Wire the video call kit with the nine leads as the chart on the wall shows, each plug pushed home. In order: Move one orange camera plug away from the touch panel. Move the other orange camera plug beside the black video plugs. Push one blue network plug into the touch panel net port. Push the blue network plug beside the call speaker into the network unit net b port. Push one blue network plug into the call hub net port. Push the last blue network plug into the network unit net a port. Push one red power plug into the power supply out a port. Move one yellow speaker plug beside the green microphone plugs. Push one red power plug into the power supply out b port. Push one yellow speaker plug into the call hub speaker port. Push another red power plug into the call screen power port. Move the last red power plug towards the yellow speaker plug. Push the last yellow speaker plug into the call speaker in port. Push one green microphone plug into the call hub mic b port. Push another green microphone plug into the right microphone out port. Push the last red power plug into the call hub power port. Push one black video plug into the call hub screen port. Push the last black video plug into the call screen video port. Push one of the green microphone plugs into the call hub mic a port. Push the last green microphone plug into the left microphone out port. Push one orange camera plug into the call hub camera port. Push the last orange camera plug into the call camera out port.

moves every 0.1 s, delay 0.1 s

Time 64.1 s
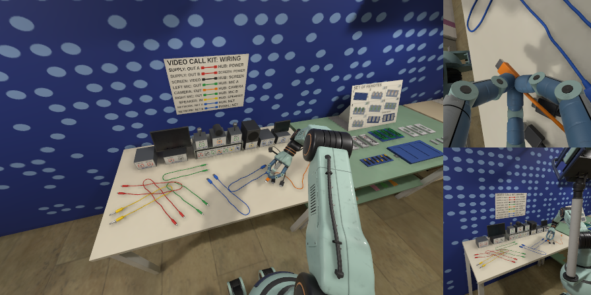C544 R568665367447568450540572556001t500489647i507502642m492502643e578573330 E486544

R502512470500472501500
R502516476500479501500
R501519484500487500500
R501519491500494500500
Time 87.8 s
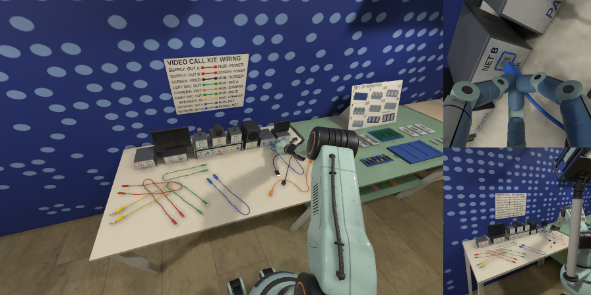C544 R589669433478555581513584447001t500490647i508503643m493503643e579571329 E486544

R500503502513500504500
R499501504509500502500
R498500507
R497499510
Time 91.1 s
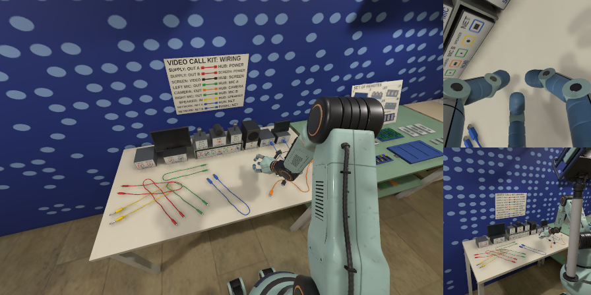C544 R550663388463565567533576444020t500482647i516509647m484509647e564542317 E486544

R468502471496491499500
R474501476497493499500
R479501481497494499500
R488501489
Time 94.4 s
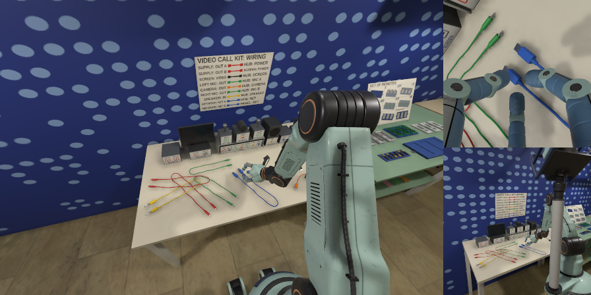C544 R535665376456569557543572445020t500482647i516509647m484509647e556539315 E486544

R498517514500499500500
R499518508500498500500
R500517503
R501514500
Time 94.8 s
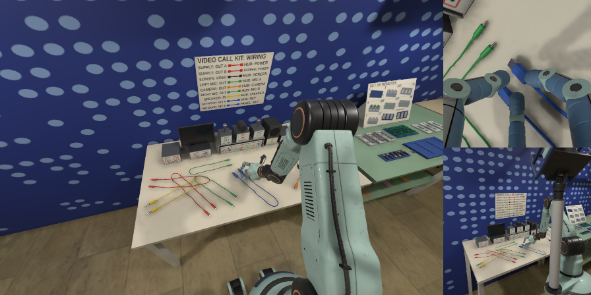C544 R534672382454570555544572446020t500482647i516509647m484509647e556546320 E486544

R500509500
R500505500
hold
Ri500503501m500503501
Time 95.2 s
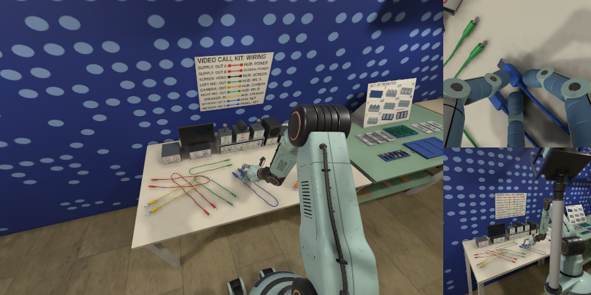C544 R534676382454569555544572447018t500482647i515506646m485507646e557549323 E486544

Ri501504501m500504501
Rt500508500i492498500m508498500
Ri484494492m516494492
Ri486494492m514494492
Ri490496493m510496493
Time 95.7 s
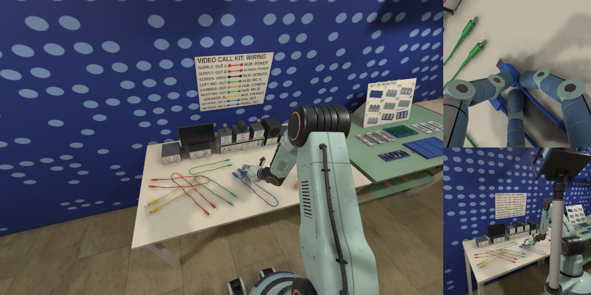C544 R534677382454569555544572446006t500488647i509504645m491504645e557550323 E486544

Rt500504498m508498495
Rt500507497i492498496
Rt500509496
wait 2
Rt500499500
hold
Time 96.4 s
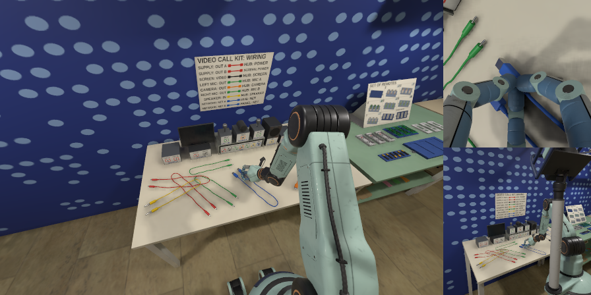C544 R534676382454569555544572446002t500490647i508503643m492503643e557550323 E486544

hold
R500494500
R500487500t500502499
R500478500t500503499
R500474500
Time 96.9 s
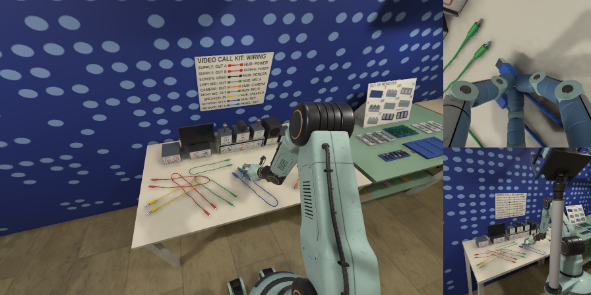C544 R534673382454569555544572446001t500489647i507502643m493503642e557547321 E486544

R500483500
hold
R500499501
hold
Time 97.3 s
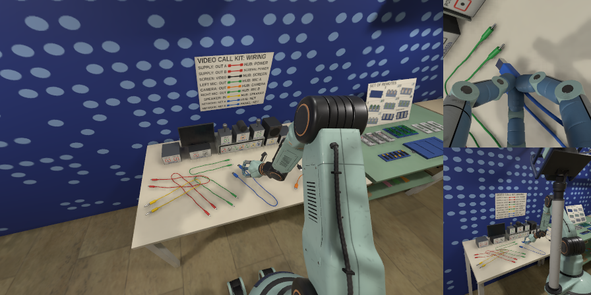C544 R534667382454569555544572446001t500490647i507502643m493503642e556542317 E486544

R501499501
R507494506501502500500
R515489513502504500500
R525491522501508499500
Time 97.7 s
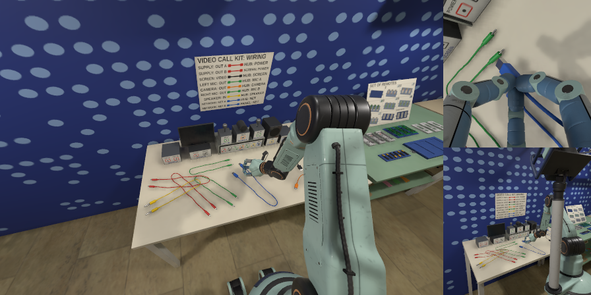C544 R536665384455569557543573446001t500490647i507502643m493503642e557541317 E486544

R535495531499513500500
R542498537499516501500
R546500540499518501500
R547502541499519501500
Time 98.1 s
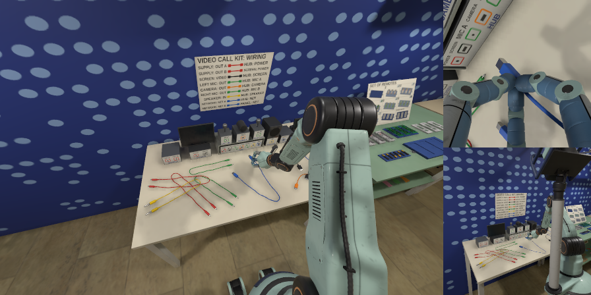C544 R552663398467569564531572438001t500490647i507502643m493503642e561542317 E486544

R543503539499517501500
R532507537501513501500
R522511537502509501500
R509512533
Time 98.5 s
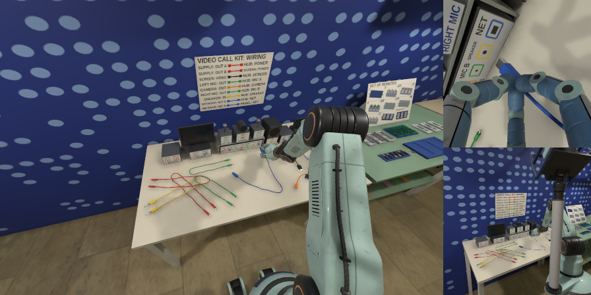C544 R569665415480569570515572433001t500490647i507502643m493503642e566550322 E486544

R501510527502501500500
R498506515
R499502505
hold
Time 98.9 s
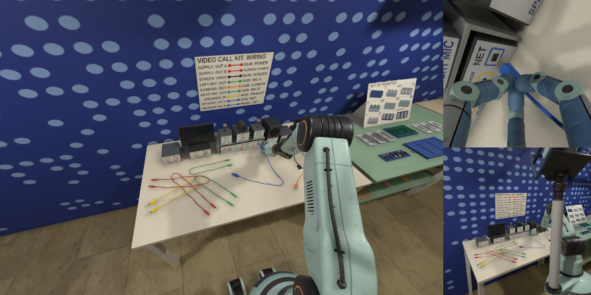C544 R570669425481568571514574434001t500490647i507502643m493503642e567559327 E486544

hold
R497501503
R496501505
R497501505
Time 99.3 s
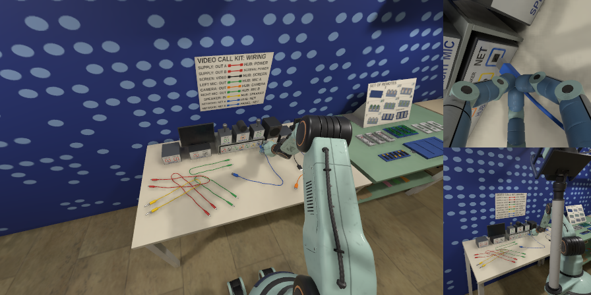C544 R569669426481568571513574434001t500490647i507502643m493503642e567560327 E486544

R498500504
R498500503
R499500504
R499500505
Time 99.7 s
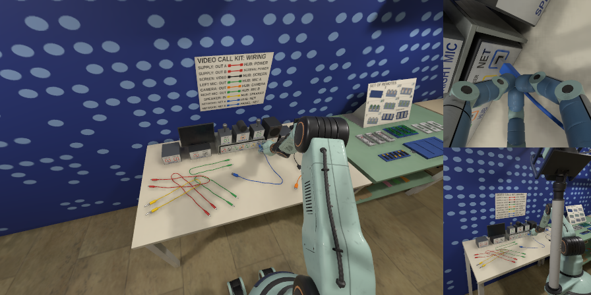C544 R568669427481567571514574434001t500490647i507502643m493503642e566561328 E486544

R499500505
R499500504
Rt500499500
hold
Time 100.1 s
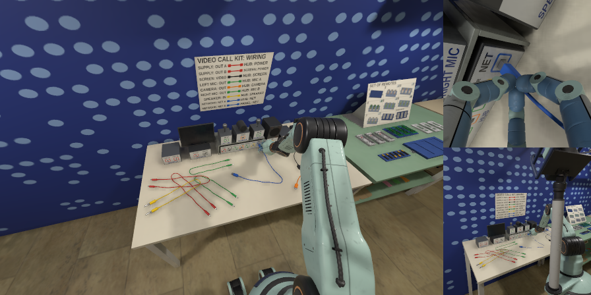C544 R568669429481568571513574434001t500490647i507503643m493504643e566562328 E486544

hold
R499501500506499502500t500501500
R500502499512499503500
R501502500514500503500
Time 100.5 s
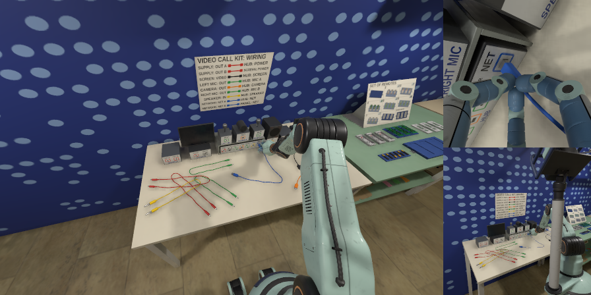C544 R568669429479563575512578438001t500490647i507503643m492503642e566562328 E486544

R501501501514500503500
R500502501514500504500
R500502502513500504500
R500502505509500502500
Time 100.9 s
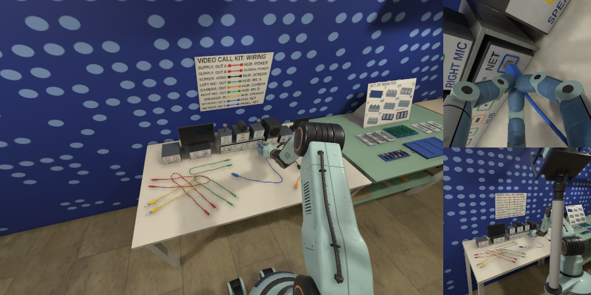C544 R568669429477546586508589455001t500490647i507503643m492503643e568567330 E486544

R499500507
R497500510
R496500513
R496500513
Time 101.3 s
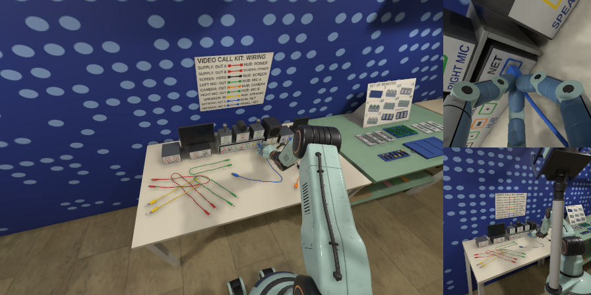C544 R568670431476541588507591460002t500490647i508503643m492503642e569570332 E486544

R496499514
hold
R496500512
R498500507
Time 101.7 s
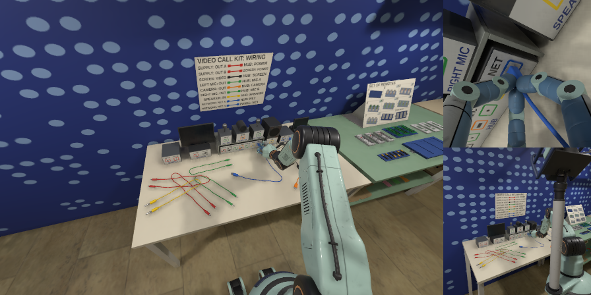C544 R568669432476541588507591459002t500490647i508504642m491504641e569571332 E486544

R499500502
R499500500
R500500498
hold
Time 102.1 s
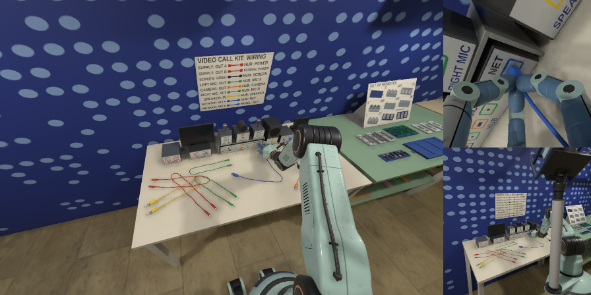C544 R568669430476541588507591460002t500490647i508503643m492504642e569570331 E486544

R500501499
hold
hold
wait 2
Rt500492500i509508504m491508505
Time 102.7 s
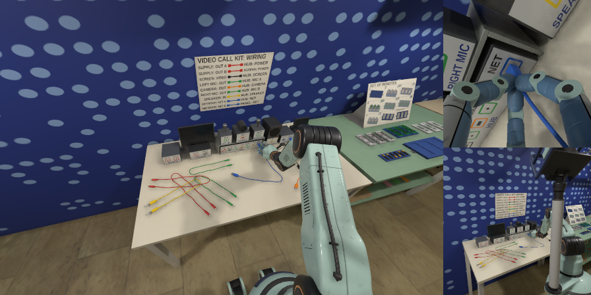C544 R568670430476541588507591460001t500490647i508502643m492502642e569570331 E486544

Ri511510505m489509506
R501499498i512511505m488510506
R501496495i505504502m496503502
R502490488499501500500i499499500m501499499
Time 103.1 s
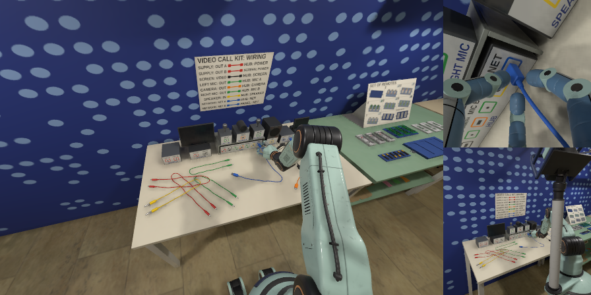C544 R568669429476541588507591460024t500482647i518511648m482511648e569570331 E486544

R501484480497500500500i497497499
R492484470495496499500
R482488463493491498500
R474494457492485495500
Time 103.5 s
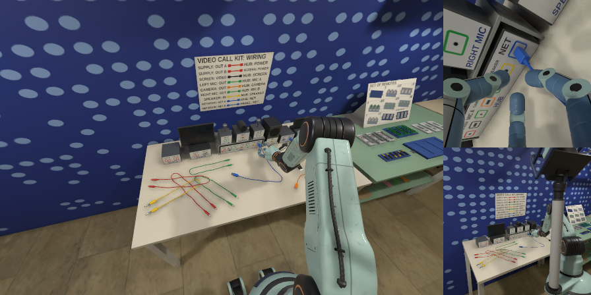C544 R566664419474545585510589456021t500482647i516509647m484510647e569560327 E486544

R469498454492479494500
R465500452492475493500
R464501452492474492500
R465501454493474493500
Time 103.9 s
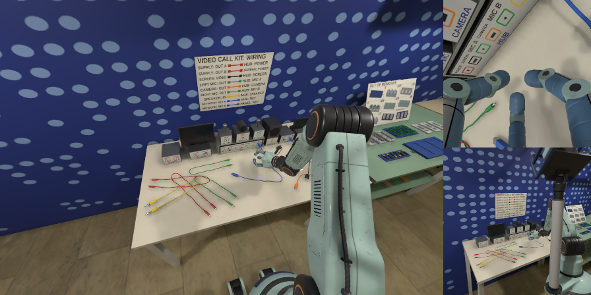C544 R552663398455558568533582453020t500482647i516509647m484509647e567549321 E486544

R467501457494474494500
R471501462495478495500
R474501466496481496500
R478501472496482498500
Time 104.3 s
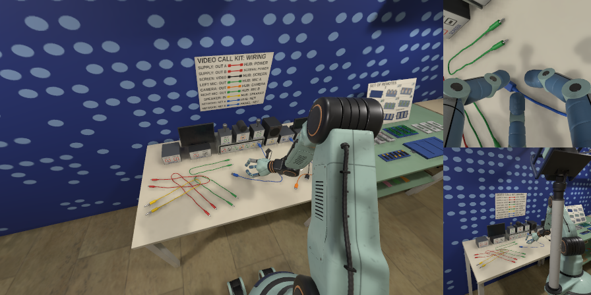C544 R538663379442567546555574462020t500482647i516509647m484509647e564542317 E486544

R483502478496484499500
R491502488497490500500
hold
R499500499
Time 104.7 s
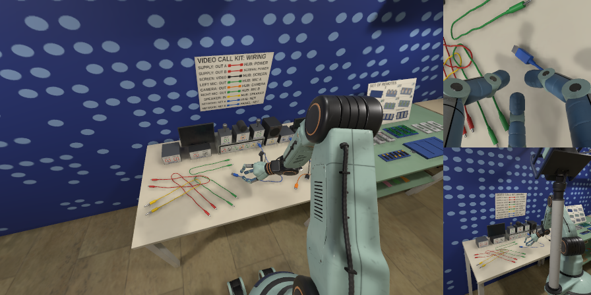C544 R532664371435569532562572469020t500482647i516509647m484509647e562541316 E486544

hold
R499501501
R494506509500498500500
R488511516500496500500
R488516516500496500500
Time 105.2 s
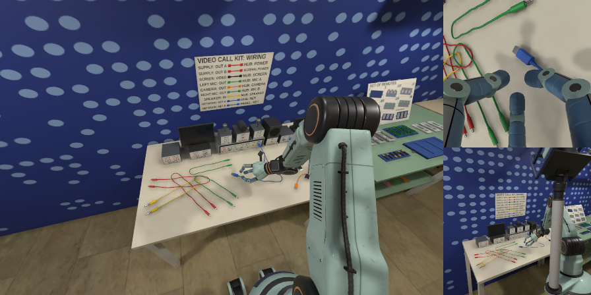C544 R531665373435569531563572470020t500482647i516509647m484509647e561543318 E486544

R491518510500496500500
R495517505500496500500
R499516502501497500500
R500513501501498500500
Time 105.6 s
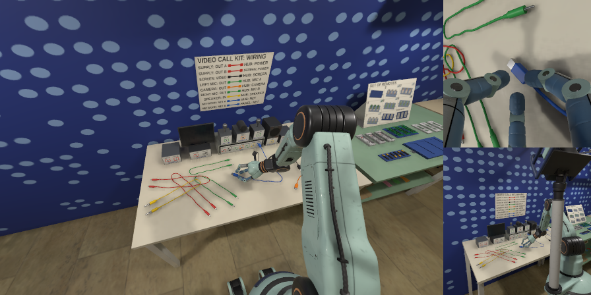C544 R527672377433570526565572474020t500482647i516509647m484509647e560551323 E486544

R500509500
R500504500
hold
R499502500
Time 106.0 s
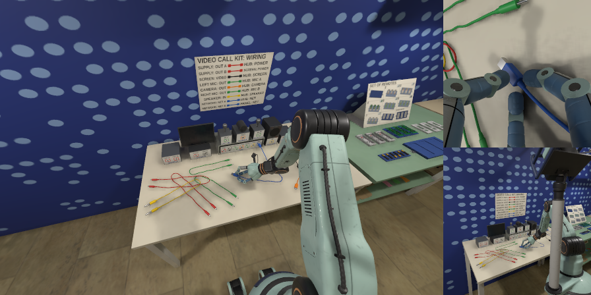C544 R527676378432569525565572476019t500482647i515507646m484507646e561554325 E486544

Ri500503501m500503501
Rt500508500i492497500m508497500
Ri485493492m515494493
Rm513494493
Ri490496493m509496494
Rt500503499i493499496m507498496
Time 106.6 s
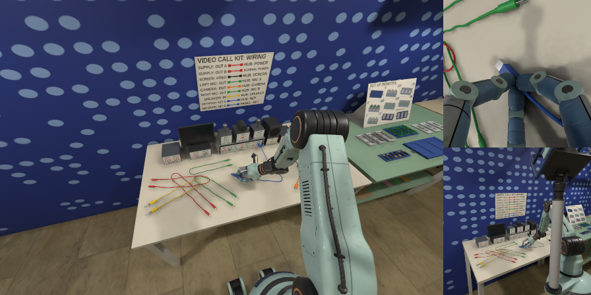C544 R527676377433569525565572476002t500489647i507502643m492503644e561554325 E486544

Rt500504498
Rt500505498
Rt500506497
Rt500506497
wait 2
R500494500
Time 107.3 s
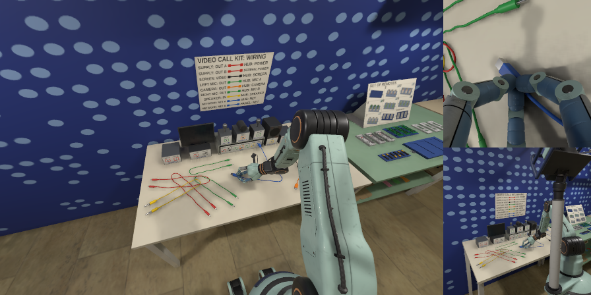C544 R527676377432569525565572476001t500491646i507503643m492503643e561554325 E486544

R500487500
R500479500
R500474500
R500482500
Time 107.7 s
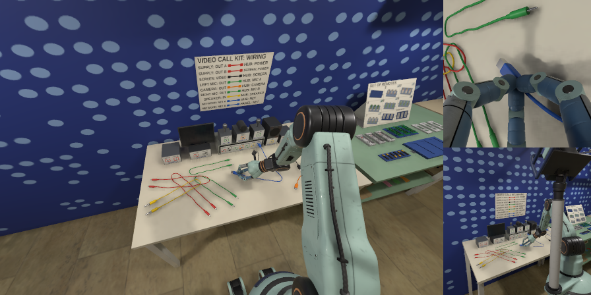C544 R527669377433569526565572476000t500492646i507503643m492503643e560550323 E486544

hold
hold
hold
R509493504500502499500
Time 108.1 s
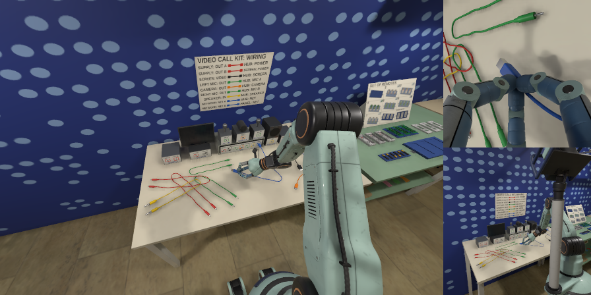C544 R527666377433569525565572476000t500492646i507503643m492503643e560547320 E486544

R519487509501505499500
R530487516501509499500
R539491521501512498500
R547492524500516498500
